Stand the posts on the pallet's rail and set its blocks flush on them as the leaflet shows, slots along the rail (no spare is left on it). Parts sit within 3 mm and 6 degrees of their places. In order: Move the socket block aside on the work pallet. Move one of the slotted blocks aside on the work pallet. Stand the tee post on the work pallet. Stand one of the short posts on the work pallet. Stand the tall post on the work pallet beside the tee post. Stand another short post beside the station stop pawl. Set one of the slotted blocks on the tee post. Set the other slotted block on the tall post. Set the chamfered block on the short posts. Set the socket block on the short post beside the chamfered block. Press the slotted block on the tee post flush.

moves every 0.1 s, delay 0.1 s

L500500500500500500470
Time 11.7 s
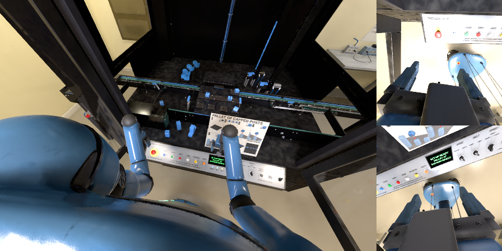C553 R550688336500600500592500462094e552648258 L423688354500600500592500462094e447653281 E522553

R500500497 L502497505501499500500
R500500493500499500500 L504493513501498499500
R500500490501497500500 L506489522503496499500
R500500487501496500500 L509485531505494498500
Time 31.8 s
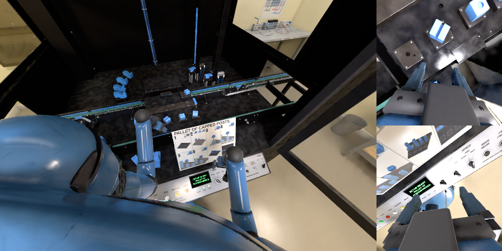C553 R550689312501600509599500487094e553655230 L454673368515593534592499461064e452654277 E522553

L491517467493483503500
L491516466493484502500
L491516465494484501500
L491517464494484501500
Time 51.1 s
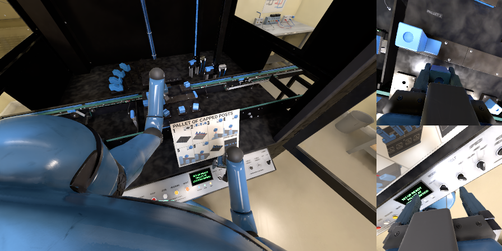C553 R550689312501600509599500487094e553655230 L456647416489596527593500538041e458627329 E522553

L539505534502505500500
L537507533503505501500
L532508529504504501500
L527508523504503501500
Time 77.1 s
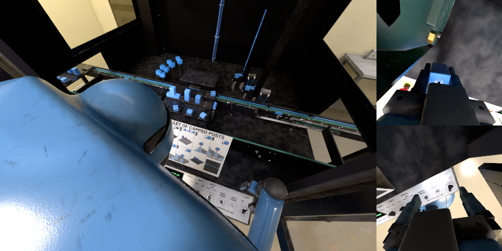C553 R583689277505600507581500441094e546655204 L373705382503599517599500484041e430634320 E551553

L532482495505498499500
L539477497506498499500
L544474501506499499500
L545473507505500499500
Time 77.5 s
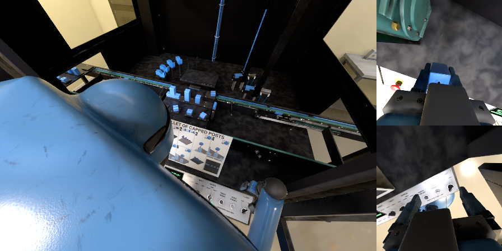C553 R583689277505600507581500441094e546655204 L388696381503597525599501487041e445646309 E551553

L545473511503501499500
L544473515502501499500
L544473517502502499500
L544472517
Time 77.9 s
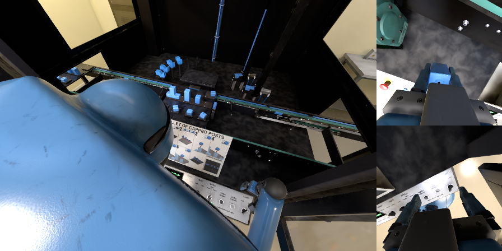C553 R583689277505600507581500441094e546655204 L408684385503595530599501486041e454649307 E551553

L544472517501502499500
L544472517502502499500
L544473518502502499500
L544474518501502499500
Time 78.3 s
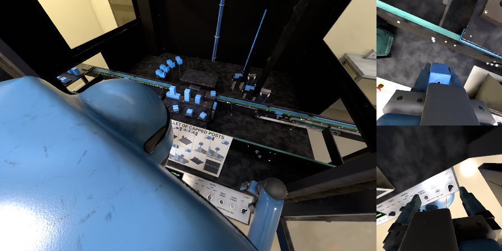C553 R583689277505600507581500441094e546655204 L424674392505595532599500483041e458649309 E551553

L545475518501502499500
L547477517502503499500
L548480517
L548482516502502499500
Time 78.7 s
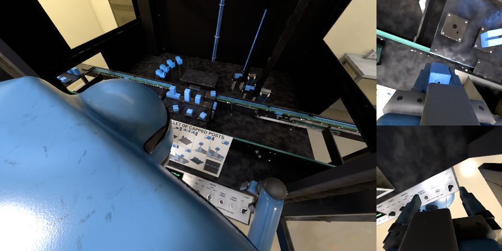C553 R583689277505600507581500441094e546655204 L447662400507594533598500480041e465648316 E551553

L549484515503502499500
L551487514502502499500
L552490513501502500500
L551492512500502500500
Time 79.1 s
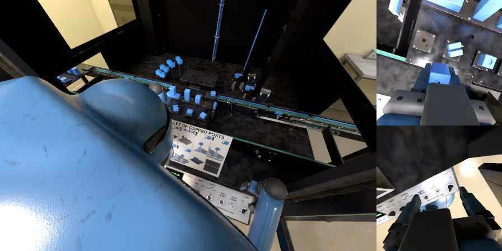C553 R583689277505600507581500441094e546655204 L466656406508593536597500478041e470647319 E551553

L551495512499503500500
L552496513498503500500
L552497512497502500500
L552498511496502501500
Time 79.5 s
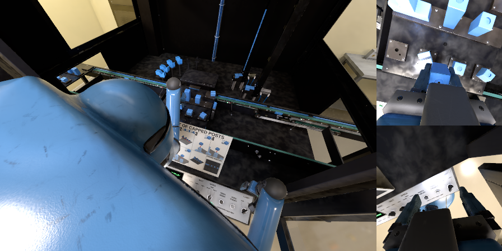C553 R583689277505600507581500441094e546655204 L489654411509594534597500474041e478644325 E551553

L552500510495502501500
L552502510495502501500
L551506511495503501500
L550511513495503501500
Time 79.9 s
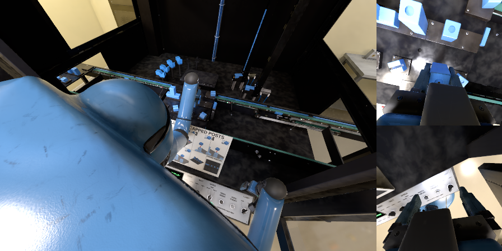C553 R583689277505600507581500441094e546655204 L512654416508596527596500472041e489637333 E551553

L545514517496502501500
L540516521497502501500
L531515524497502500500
L523513524498502500500
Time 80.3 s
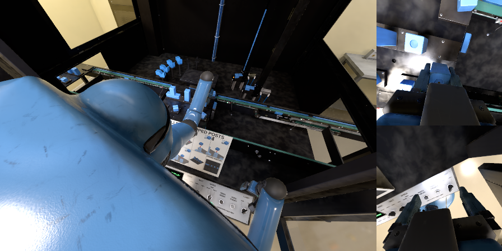C553 R583689277505600507581500441094e546655204 L532661423506598519595500468041e500627341 E551553

L515510519499502500500
L509506513
L503502507
L500500503
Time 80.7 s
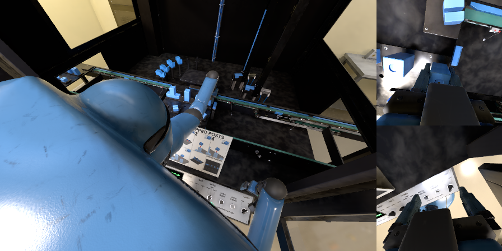C553 R583689277505600507581500441094e546655204 L541666431506598516594500466041e505616348 E551553

L499499501500500500500
hold
hold
L500504500
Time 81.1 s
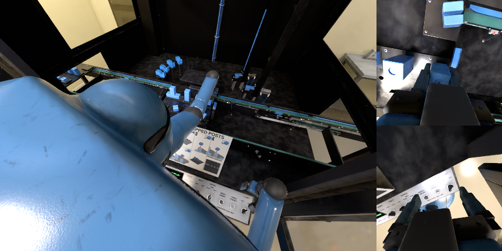C553 R583689277505600507581500441094e546655204 L541666432506598516594500466041e505615349 E551553

L501509499
L500508499
L500505500500501500522
hold
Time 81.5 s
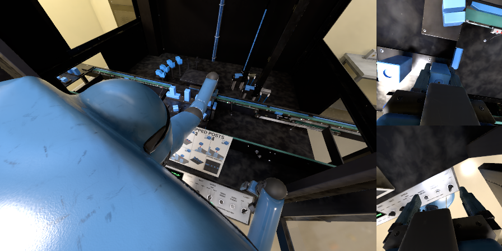C553 R583689277505600507581500441094e546655204 L541669432506598516594500466041e505616349 E551553

hold
hold
hold
hold
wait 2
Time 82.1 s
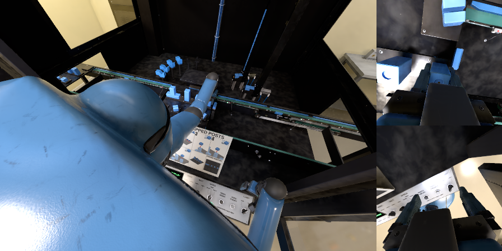C553 R583689277505600507581500441094e546655204 L541669432506598516594500465047e505615349 E551553

hold
hold
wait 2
L499490499
L500479499501499500500
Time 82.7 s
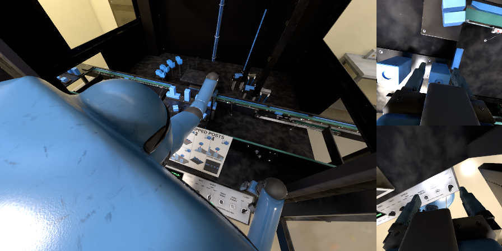C553 R583689277505600507581500441094e546655204 L541669432506598516594500465063e505616349 E551553

L502472503505497498500
L505472508510496497500
L507478513513494496500
L509486516515493496500
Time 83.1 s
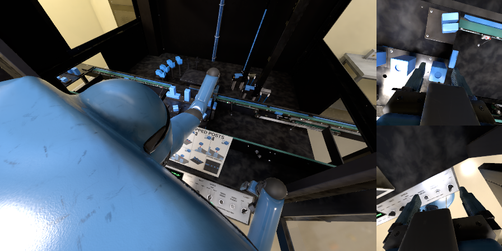C553 R583689277505600507581500441094e546655204 L542659433508597524595500469063e505618348 E551553

L509491518516493496500
L510495518516494496500
L510497518516494497500
L509499518517493497500
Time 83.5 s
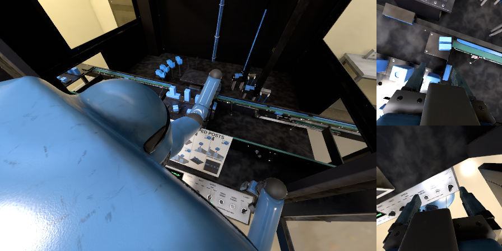C553 R583689277505600507581500441094e546655204 L547654442510586549598500480063e506622343 E551553

L509500519517493497500
L510500519517493498500
L508503519515494499500
L507506517513495499500
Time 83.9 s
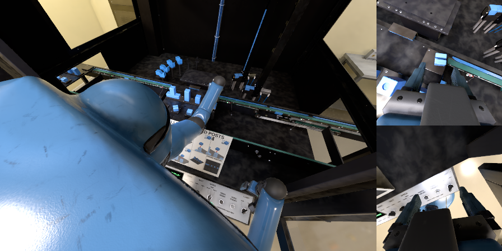C553 R583689277505600507581500441094e546655204 L551654450507571570600500490063e508624340 E551553

L504504510508497499500
L501502503
hold
hold
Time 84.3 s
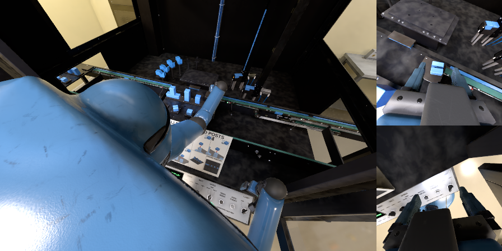C553 R583689277505600507581500441094e546655204 L552656454505564576600500494063e509623340 E551553

L500507504500501500500
L500515508
L500519511
L501519512500501500500
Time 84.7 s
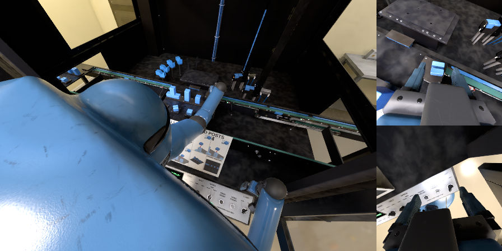C553 R583689277505600507581500441094e546655204 L552660456505564576600500493063e510621343 E551553

L501517510
L500512506
L500505502
hold
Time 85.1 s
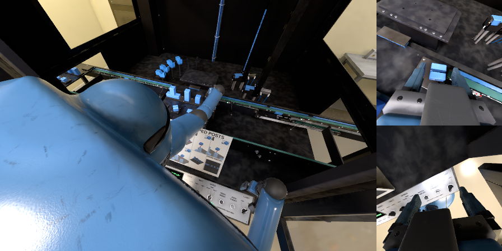C553 R583689277505600507581500441094e546655204 L552667460506564576600500492063e511615346 E551553

L500499500
L500500500500500500460
L500500500500500500460
L500500500500500500460
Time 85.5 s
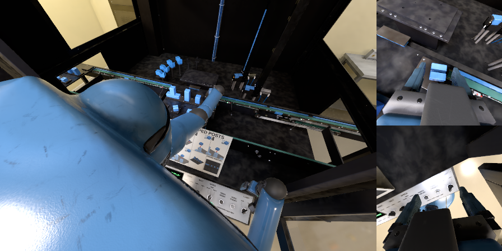C553 R583689277505600507581500441094e546655204 L553667460506564576600500492063e511615347 E551553

hold
L500499500500500500460
L500499500500500500462
hold
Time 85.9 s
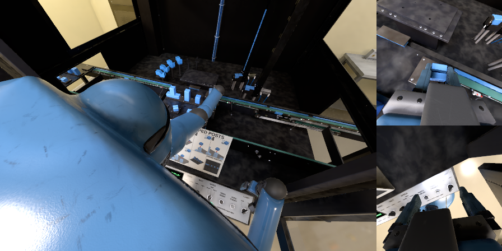C553 R583689277505600507581500441094e546655204 L553667460506564576600500492037e511615347 E551553

L500495499
L500491499
L500487500
L500486500
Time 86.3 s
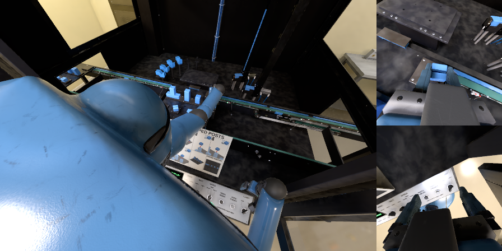C553 R583689277505600507581500441094e546655204 L553664460506564576600500492037e511616346 E551553

L500491500
hold
L500499500
hold
L499498499
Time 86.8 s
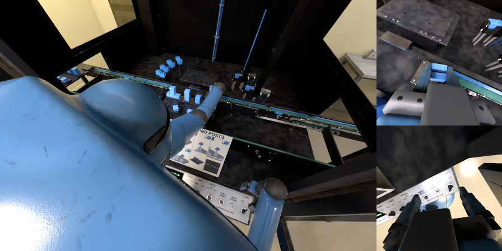C553 R583689277505600507581500441094e546655204 L553661460506564576600500492037e511616346 E551553

L497490499
L492481500500501500500
L480475500500502500500
L468474499500503500500
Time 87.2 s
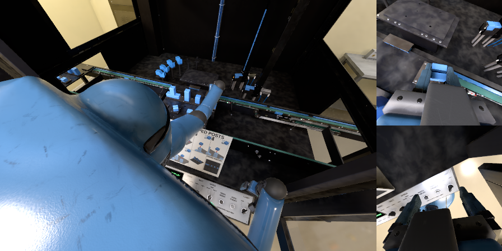C553 R583689277505600507581500441094e546655204 L551657460506564576600500492037e509618345 E551553

L459478498500504500500
L452482498500504500500
L450486498500504500500
L450489498500504500500
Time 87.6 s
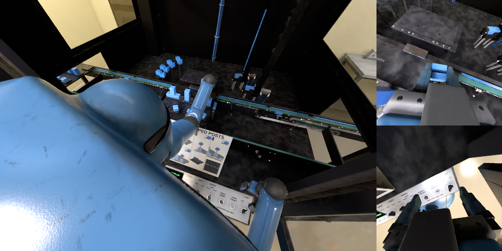C553 R583689277505600507581500441094e546655204 L532647460511564576599500485037e496628342 E551553

L450490498500505500500
L450491498500505500500
L450491498500505500500
L450491498500505500500
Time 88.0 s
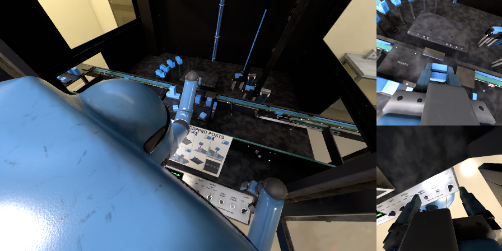C553 R583689277505600507581500441094e546655204 L512643459516565575598500479037e487631341 E551553

L450490498500505500500
L451491498500505500500
L451492497500504500500
L453493497500503500500
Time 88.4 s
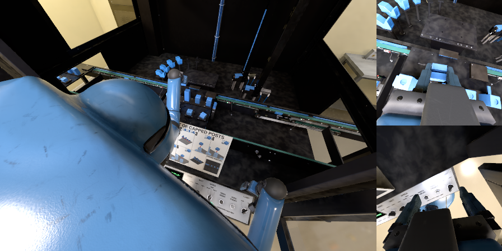C553 R583689277505600507581500441094e546655204 L491639458522564573596500471037e476632341 E551553

L459498498500503500500
L467504499
L479509499500501500500
L490511499
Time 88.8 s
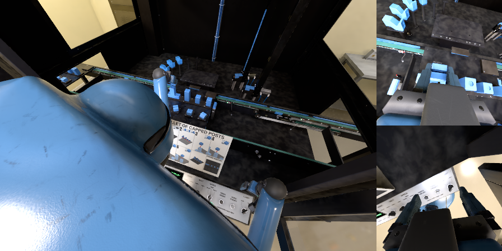C553 R583689277505600507581500441094e546655204 L472639457525564572594500467037e466631342 E551553

L496507500
hold
hold
hold
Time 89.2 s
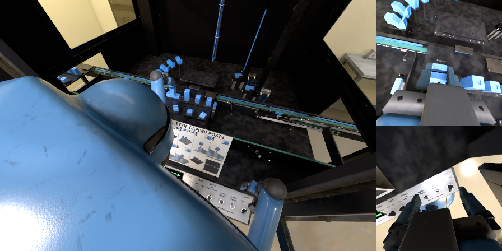C553 R583689277505600507581500441094e546655204 L470642457526565572594500467037e466632341 E551553

hold
L502504499500501501500
L503508498
L502507498
L500504499500500500527
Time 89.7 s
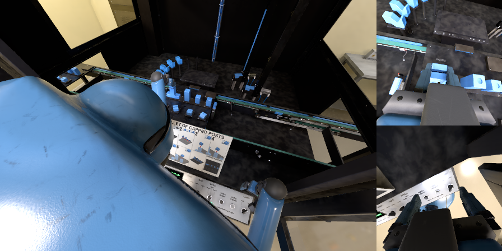C553 R583689277505600507581500441094e546655204 L470644457526565572594501466037e466633340 E551553

hold
hold
hold
hold
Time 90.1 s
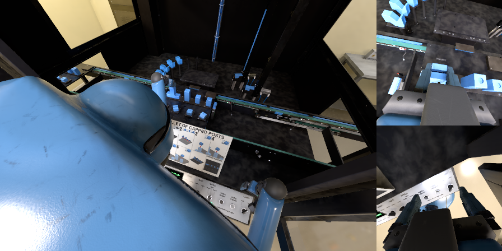C553 R583689277505600507581500441094e546655204 L470645457526565572594501466039e466633340 E551553

hold
hold
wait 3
L501501498
L501501496500499499460
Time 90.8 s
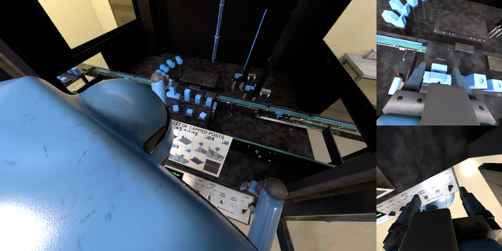C553 R583689277505600507581500441094e546655204 L470644457526565572594501466064e466633340 E551553

L501501497500499499460
L500500499500499500460
L500500499500500500460
L500499499500500500460
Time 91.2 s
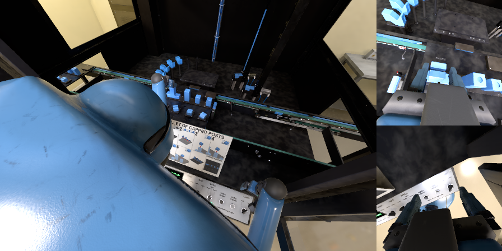C553 R583689277505600507581500441094e546655204 L471645456525565572594500467037e466634339 E551553

L500500500500500500490
L500499500500500500490
L500496500500500500490
L500494500
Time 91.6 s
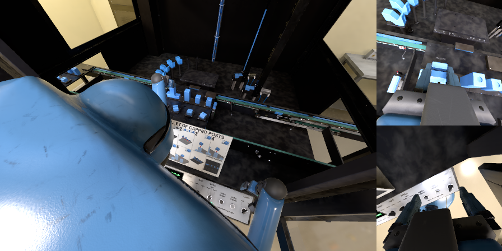C553 R583689277505600507581500441094e546655204 L471645456525565572594500467037e466634339 E551553

L500495500
hold
hold
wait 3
L499501501500501500500
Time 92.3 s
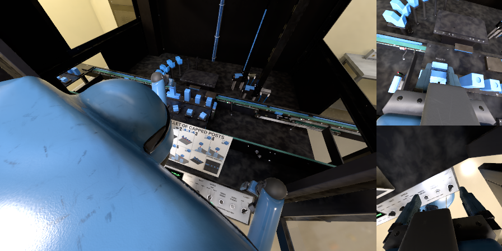C553 R583689277505600507581500441094e546655204 L471643456525565572594500467037e466633339 E551553

L498503502499501500500
L498503502499501500500
L499502501499501500527
hold
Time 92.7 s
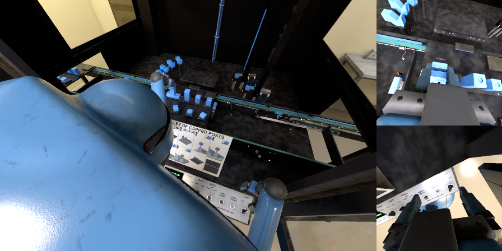C553 R583689277505600507581500441094e546655204 L470645457526566571594499465037e466632340 E551553

hold
hold
hold
hold
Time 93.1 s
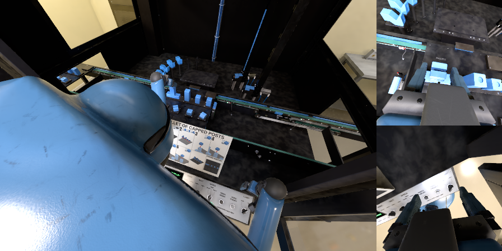C553 R583689277505600507581500441094e546655204 L470645457526566571594499465063e466632341 E551553

hold
hold
L499491496
L498483491500499500500
L500486481498497501500
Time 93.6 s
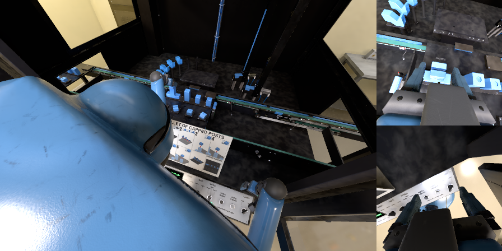C553 R583689277505600507581500441094e546655204 L470641455526566571594500466064e465632340 E551553

L503495472496495501500
L506506468493491502500
L506514467490487503500
L506518468488486502500
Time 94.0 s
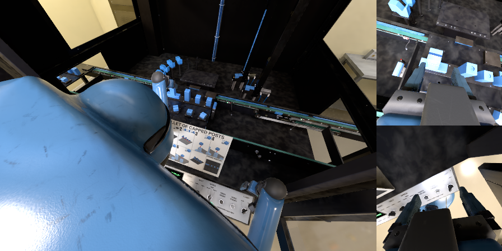C553 R583689277505600507581500441094e546655204 L471642444517572568597500476064e468637335 E551553

L506519470488486501500
L506519471488486501500
L507518470488486501500
L507519468488486500500
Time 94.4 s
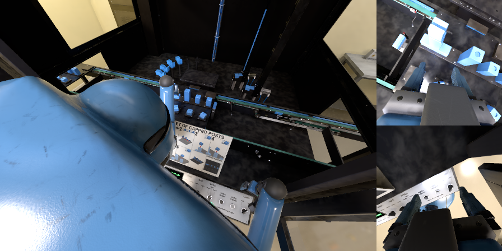C553 R583689277505600507581500441094e546655204 L473650430502583556600499497064e473641329 E551553

L508519468489487500500
L508517471491490500500
L506513478494493499500
L503507488497496499500
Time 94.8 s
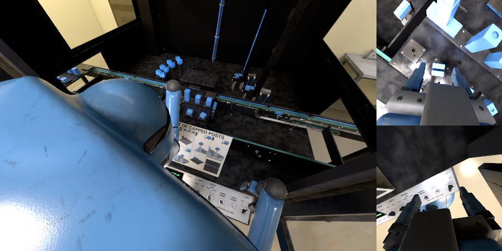C553 R583689277505600507581500441094e546655204 L477657417494590543599500514064e476644324 E551553

hold
hold
hold
L500508502
L500516504500501500500
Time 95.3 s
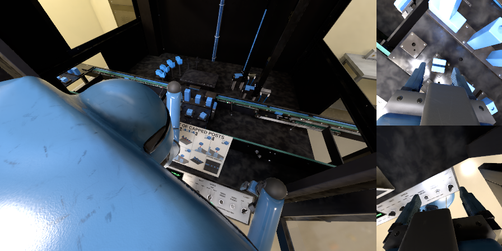C553 R583689277505600507581500441094e546655204 L477659416493591542599500517064e477645322 E551553

L500520505
L499520506500501500500
L499517505
L499512503
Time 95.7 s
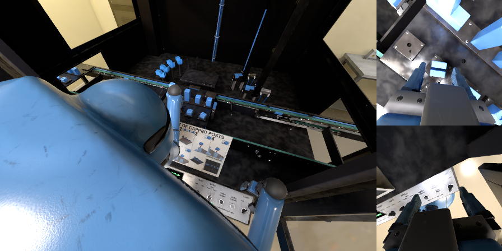C553 R583689277505600507581500441094e546655204 L477667418494591542599500515064e477646320 E551553

L500506501
hold
hold
L500500500500500500460
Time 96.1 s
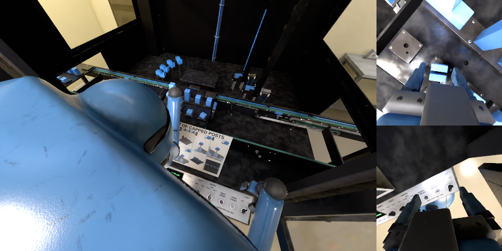C553 R583689277505600507581500441094e546655204 L477670418494591542599500515064e477646320 E551553

L500500500500500500460
L500500500500500500460
hold
L500499500500500500460
L500499500500500500460
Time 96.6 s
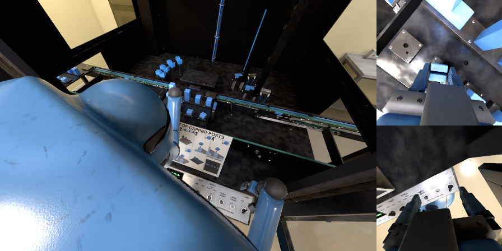C553 R583689277505600507581500441094e546655204 L477670418494591542599500515038e477646320 E551553

hold
L500496499
L500491499
L500487500
